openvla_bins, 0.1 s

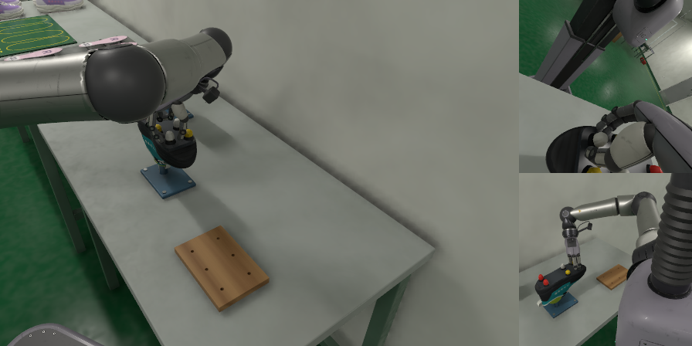R -182 -76 812, -1 80 60, -100 3 -5, 25, tips 13 21 105, 20 58 105, 5 59 105, -8 34 54. Base. Camera 619, 2 -80 -61

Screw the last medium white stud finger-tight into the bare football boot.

128 128 128 129 92 101 81 128 128 128 128 128 128 128 128 128 128 128 128 128 128 128
